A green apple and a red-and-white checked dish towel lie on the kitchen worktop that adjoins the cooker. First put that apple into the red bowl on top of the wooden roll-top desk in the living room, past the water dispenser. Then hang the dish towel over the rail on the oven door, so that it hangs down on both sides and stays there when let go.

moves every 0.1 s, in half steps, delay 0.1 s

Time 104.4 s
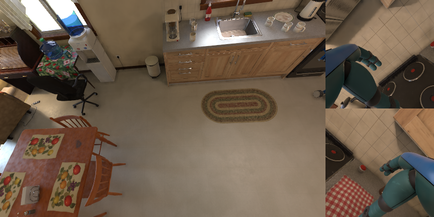C562 R999730642499597526498474597096t515488623i521606624m504606625e999726580 L999730641500591542502542409081t515501624i521405626m504405626e999736574

R499512498e498516501 L499514498e501516502
R501528497e498532501 L501528497e501532502
R501542497e498546501 L501542497e500546500
R502552499e499552498 L502552499e501552497
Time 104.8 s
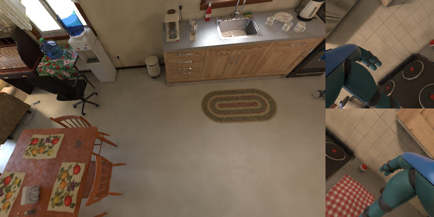C562 R999736642499597526498474597096t515488623i521606624m504606625e999731580 L999736641500591542502542409081t515501624i521405626m504405626e999742574

R499552498e501550497 L501554497e500552496
R498542496e500542500 L500542496e499542498
R498534496e498538501 L498532496e501538502
R500536496e498542501 L498536496e501540502
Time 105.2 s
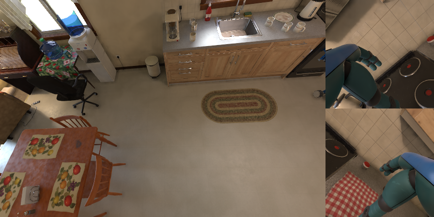C562 R999746642499597526498474597096t515488623i521606624m504606625e999741580 L999746641500591542502542409081t515501624i521405626m504405626e999751573

R501538497e498542501 L501538497e501542502
R501540497e498544501 L501540497e501542502
R501532497e497540503 L501532497e502540504
R501518497e497528503 L499520498e502528506
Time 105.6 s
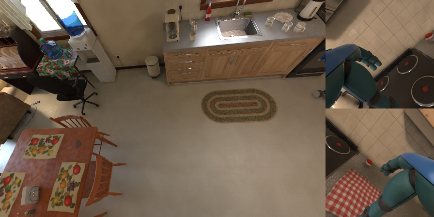C562 R999754642499597526498474597096t515488623i521606624m504606625e999750580 L999755641500591542502542409081t515501624i521405626m504405626e999760574

R499504498
hold
hold
hold
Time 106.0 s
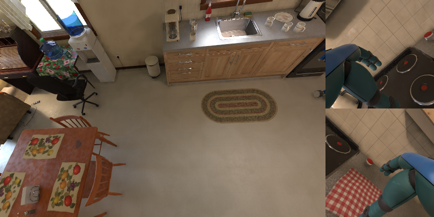C562 R999755642499597526498474597096t515488623i521606624m504606625e999751580 L999756641500591542502542409081t515501624i521405626m504405626e999761574

hold
R520514507497500499500t500511501i500489501m500488500 L527512508496500500500t500488500i500510500m500511500
R544530516496500500500 L555528518491500499500
R565546524492500501500t500513501i500487500m500488500 L579542527487500501500t500489500i500510500m500512500
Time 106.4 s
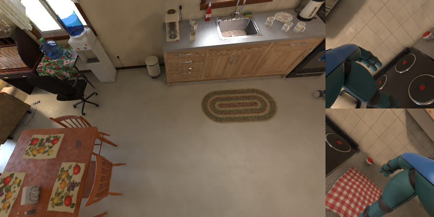C562 R999758643500597524498476597085t515497624i521596626m504597625e999752578 L999759643500592539502539408064t515493625i521413626m504413626e999762578

R575552529492502501500t500512500i500489500m500488500 L589548529487502501500t500497500i500504500m500505500
R580556529491502499500t500512500i500488500m500488500 L596552531487502499500t500497500i500504500m500505500
R577554528491500499500t500511500i500490500m500488500 L595550529487500499500t500497500i500504500
R573554527491500499500i500495500m500498500 L591550529485500500500t500497500
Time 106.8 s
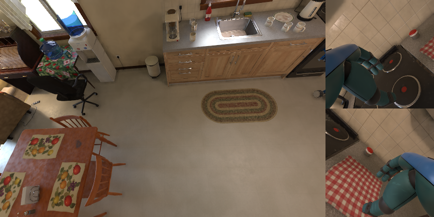C562 R999770650500598518498482598057t515511625i521582625m504583625e999756569 L999769649500595530502530405053t516488625i521419626m504420626e999766587

R574554529491502499500t500502500i500497500m500496500 L589552529485502500500t500495499i500503499m500503499
R574554529491502499500t500503500i500496500 L589552529487502499500t499500500i500501500m500501500e583502525
R574554529494500501500t501514498i500489499m500493499 L589550529487502499500t499500500e583500521
R574556529494500501500t500504500i500497500m500498500 L589550529487500499500t500501500m500499500e588500517
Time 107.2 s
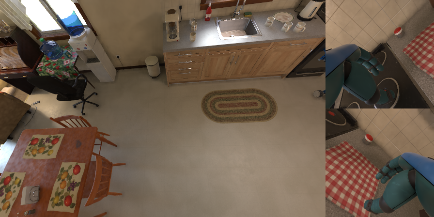C562 R999782656500599511499489599045t515517624i521575625m504578625e999758563 L999781655499598519501519402049t515485624i521421626m504422626e999766593

R568558527491500499500t500497500i500504500m500501500 L587552530486500497500e590500511
R561562526491502499500 L582558530486500497500e588498508
R548566525491502499500 L569564529487502499500
R530568520493500499500i500501500 L548570525487502499500
